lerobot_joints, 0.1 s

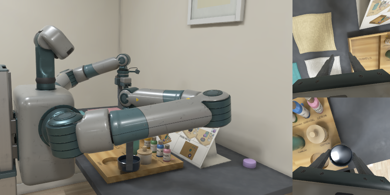R joints 100 23 -87 140 -79 87 -37, 348 -60 872, 0 0 -100, -43 -90 0, 90. L joints 103 66 -81 102 100 -110 37, 540 453 980, 0 1 -100, -1 -100 -1, 60. Torso joints 555. Base. Camera -102 -1007 1324, 47 86 -18, 88 -47 3
{"right_j1.pos": 100.2, "right_j2.pos": 22.6, "right_j3.pos": -87.5, "right_j4.pos": 140.4, "right_j5.pos": -79.3, "right_j6.pos": 87.1, "right_j7.pos": -36.8, "right_grip.pos": 70, "left_j1.pos": 103.3, "left_j2.pos": 65.9, "left_j3.pos": -80.8, "left_j4.pos": 101.5, "left_j5.pos": 99.6, "left_j6.pos": -109.9, "left_j7.pos": 37.3, "left_grip.pos": 47, "t1.pos": 555.0, "forward.pos": 0.0, "left.pos": 0.0, "turn_left.pos": 0.0}

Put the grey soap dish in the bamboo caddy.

{"right_j1.pos": 100.4, "right_j2.pos": 14.8, "right_j3.pos": -87.3, "right_j4.pos": 137.2, "right_j5.pos": -79.7, "right_j6.pos": 86.3, "right_j7.pos": -32.4, "right_grip.pos": 62, "left_j1.pos": 103.3, "left_j2.pos": 65.9, "left_j3.pos": -80.8, "left_j4.pos": 101.6, "left_j5.pos": 99.7, "left_j6.pos": -109.8, "left_j7.pos": 37.4, "left_grip.pos": 47, "t1.pos": 555.1, "forward.pos": 0.0, "left.pos": 0.0, "turn_left.pos": 0.0}
